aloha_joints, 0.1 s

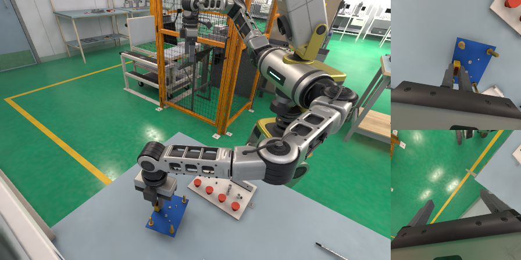R joints -19 125 36 105 -55 92 -147, 377 -317 359, 0 0 -100, 0 100 0, 110. L joints 81 32 -91 56 -93 81 -95, 576 260 82, 0 0 -100, -86 50 0, 13. Torso joints 476. Base. Camera 565 616 647, -20 -76 -61, -98 21 6
[1.413, 0.556, -1.593, 0.986, -1.625, 1.409, -1.664, 0.12, -0.338, 2.189, 0.625, 1.831, -0.958, 1.605, -2.573, 1.00, 0.476, 0.000, 0.000, 0.000]

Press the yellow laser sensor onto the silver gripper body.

[1.416, 0.557, -1.592, 0.988, -1.624, 1.412, -1.663, 0.25, -0.336, 2.187, 0.625, 1.832, -0.959, 1.606, -2.573, 1.00, 0.476, 0.000, 0.000, 0.000]
